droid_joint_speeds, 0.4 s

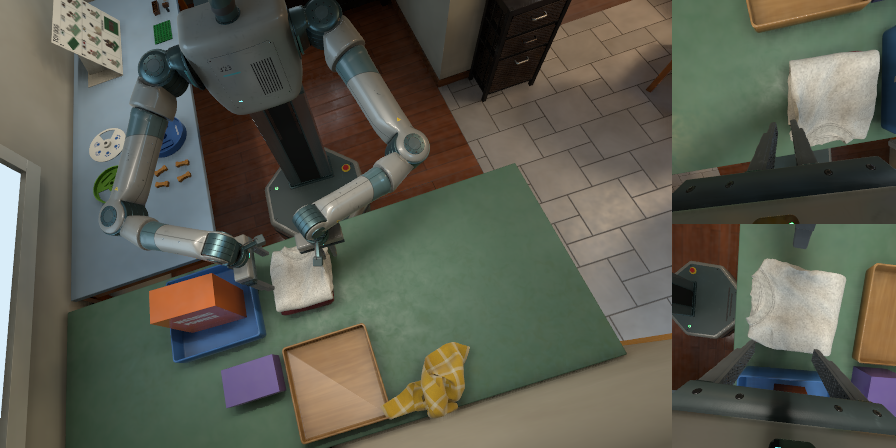R joints 69 35 -74 100 77 -89 -28, 611 -139 157, 0 14 -99, 100 0 0, 106. L joints 67 21 -71 94 69 -101 68, 612 64 156, 0 0 -100, 0 -100 0, 24. Torso joints 774. Base. Camera 1002 174 1244, -40 -5 -91, 23 96 -16

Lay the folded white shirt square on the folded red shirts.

[0.00, 0.00, 0.00, 0.00, 0.00, 0.00, 0.00, 0.22, 0.01, -0.04, -0.01, -0.04, -0.01, 0.00, 0.00, 0.75, 0.000, 0.000, 0.000, 0.000]
